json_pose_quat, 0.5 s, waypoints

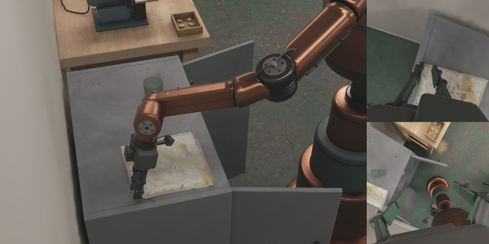R 502 94 1326, 0 0 -100, 0 -100 0, 138. L 411 876 943, 14 16 -98, 74 -67 0, 27. Camera -309 1710 2177, 41 -62 -67, -85 -53 -3
{"right": {"position": [0.502, 0.094, 1.326], "rotation": [0.000, -1.000, 0.000, 0.001], "gripper": 0.138}, "left": {"position": [0.411, 0.876, 0.943], "rotation": [0.043, -0.909, -0.404, -0.096], "gripper": 0.027}}

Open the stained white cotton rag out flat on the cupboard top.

{"left": {"position": [0.408, 0.879, 0.926], "gripper": 0.023}}
